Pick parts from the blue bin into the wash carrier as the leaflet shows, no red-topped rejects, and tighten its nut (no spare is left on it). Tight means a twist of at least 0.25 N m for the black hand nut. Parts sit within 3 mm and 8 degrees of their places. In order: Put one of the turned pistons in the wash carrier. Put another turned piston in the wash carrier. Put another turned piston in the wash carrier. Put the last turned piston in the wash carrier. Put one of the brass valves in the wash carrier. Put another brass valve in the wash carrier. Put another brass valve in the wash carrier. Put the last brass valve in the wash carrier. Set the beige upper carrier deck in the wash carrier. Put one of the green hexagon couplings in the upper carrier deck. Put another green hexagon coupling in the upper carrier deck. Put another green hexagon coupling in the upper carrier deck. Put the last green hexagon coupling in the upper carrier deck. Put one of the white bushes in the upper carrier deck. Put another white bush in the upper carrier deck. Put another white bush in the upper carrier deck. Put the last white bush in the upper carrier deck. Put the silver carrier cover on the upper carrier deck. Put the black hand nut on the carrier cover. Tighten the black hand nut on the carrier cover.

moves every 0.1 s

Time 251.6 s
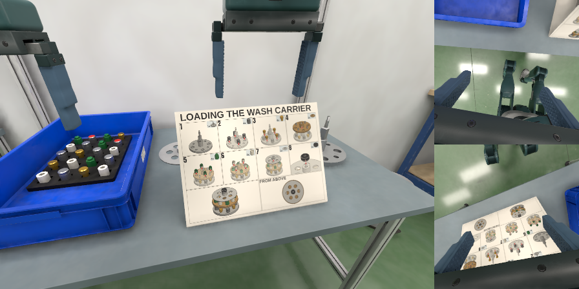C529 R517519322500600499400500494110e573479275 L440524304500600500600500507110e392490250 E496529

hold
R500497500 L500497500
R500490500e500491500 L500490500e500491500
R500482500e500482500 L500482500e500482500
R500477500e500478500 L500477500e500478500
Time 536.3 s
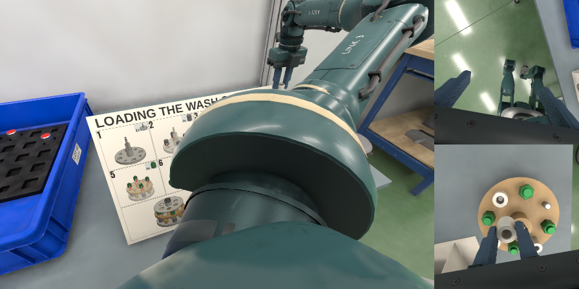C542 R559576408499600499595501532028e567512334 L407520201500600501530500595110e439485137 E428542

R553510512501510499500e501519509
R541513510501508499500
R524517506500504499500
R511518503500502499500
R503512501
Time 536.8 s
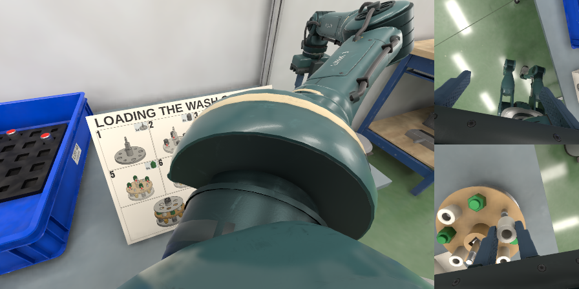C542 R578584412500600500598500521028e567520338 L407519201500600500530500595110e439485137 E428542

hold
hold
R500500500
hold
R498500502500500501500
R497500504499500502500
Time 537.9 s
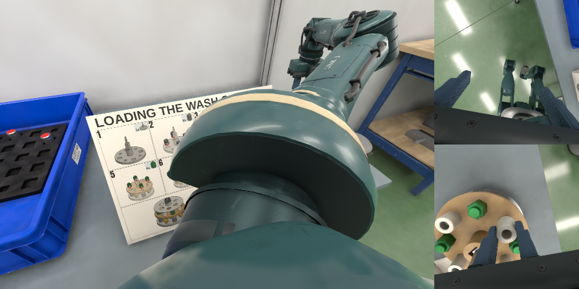C542 R577587414499600499598501520028e565523341 L407519201500600500530500595110e439485137 E428542

R499508500
R500508500
R500508500
R500508499
R500508499
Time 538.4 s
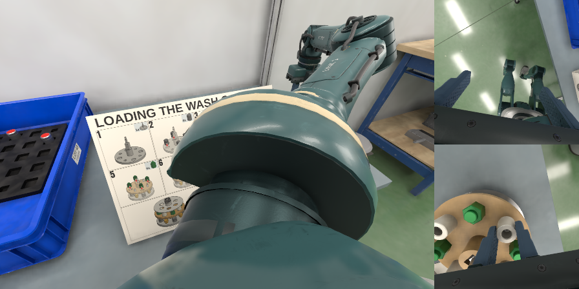C542 R577592414499600500598501520028e565525341 L407519201500600500530500595110e439485137 E428542

hold
hold
hold
R500501499500500500511
hold
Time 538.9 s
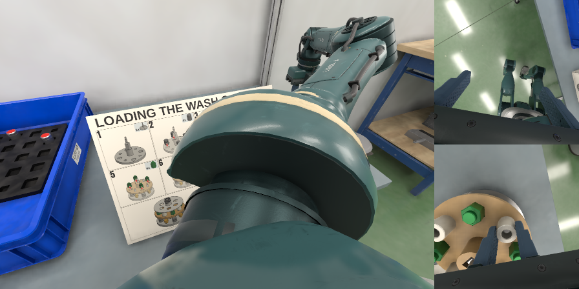C542 R577593414499600500598501520028e566525341 L407519201500600500530500595110e439485137 E428542

hold
hold
R500498500
R500490501
R499480500500499500500
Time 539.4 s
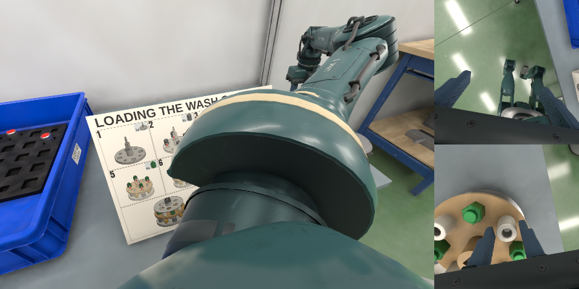C542 R577591414499600500598501520039e565524341 L407519201500600500530500595110e439485137 E428542

R493471499500497500500
R484467499500494500525
R469476498500489499500
R459488497500484499500
R463496497500486500500e501494497
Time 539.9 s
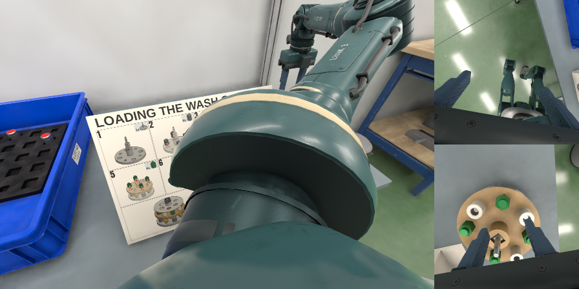C542 R565578413500600500593500536061e565516338 L407519201500600500530500595110e439485137 E428542

R473499498500490500500
R487500499500495500500
R496501500
hold
R500500500
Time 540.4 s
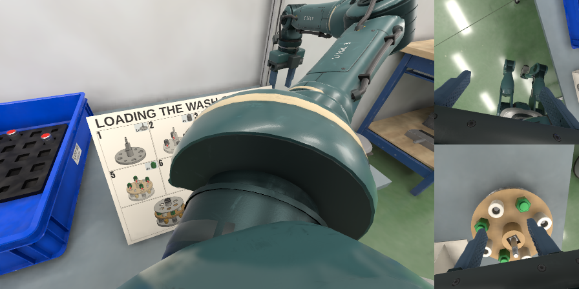C542 R557579413501600500589500545064e565515338 L407520201500600500530500595110e439485137 E428542

B501500501
B507502507
B519506518
B532510531
B543513542
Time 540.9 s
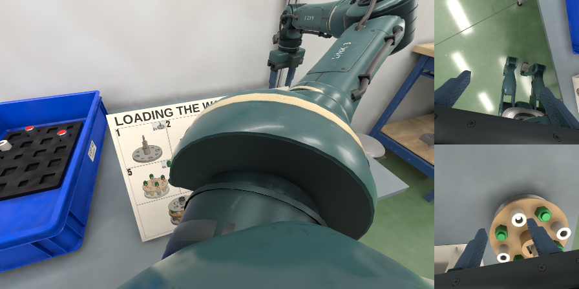C542 R557579413500600500589500545064e564515338 L407519201499600500530500595110e439485136 E428542

B551516550
B556518554
B558519556
B556518555
B550516550
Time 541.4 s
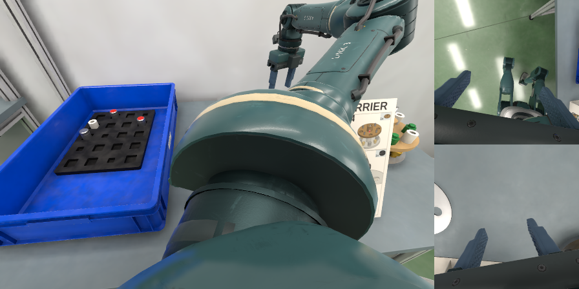C542 R558579413501600500589500545064e565515338 L407520201500600500530500595110e440485136 E428542

B542513542
B532510532
B520506519
B508502508
hold
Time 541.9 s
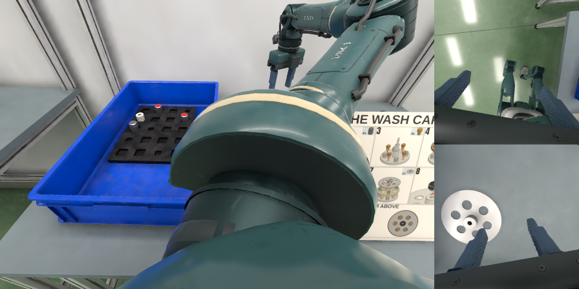C542 R558578413501600500589499545064e565515338 L407520201500600501530499595110e440486137 E428542

hold
hold
hold
hold
hold
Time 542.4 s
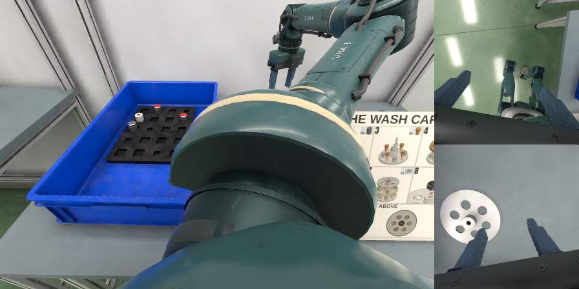C542 R557579413500600500589500545064e565515338 L407520201500600500530500595110e439485137 E428542

R494504495500497500500
R486510489500492500500
R476518481500486500500
R467525475500482500500
R462531471500479500500
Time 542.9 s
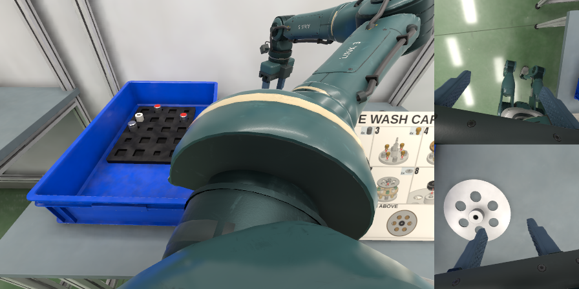C542 R548586405501600500579499561064e568514334 L407520201500600500530500595110e439485137 E428542

R462535470500479500500
R471537477499484501500
R481538485499489501500e499511507
R490532493e499513507
R496524497500498500500e497507506
